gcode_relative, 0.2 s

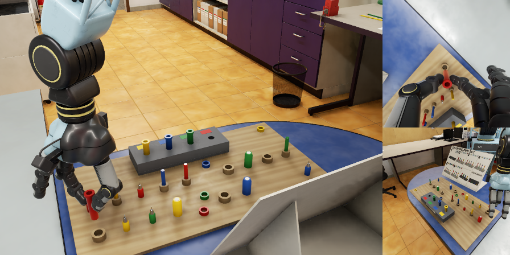R 701 1 113, 5 1 -100, 100 4 5, 10, tips 0 -17 175, 30 100 174, 0 16 177, -30 104 173. Camera 254 378 566, 44 -75 -49, -87 -49 -3

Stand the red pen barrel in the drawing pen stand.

G91 G1 X-3.7 Y-19.9 Z22.1 A0.0 B0.1 C-3.4 S0.0
M100 (index) 0.0 -1.0 0.2
M100 (ring) 0.0 -1.2 0.6
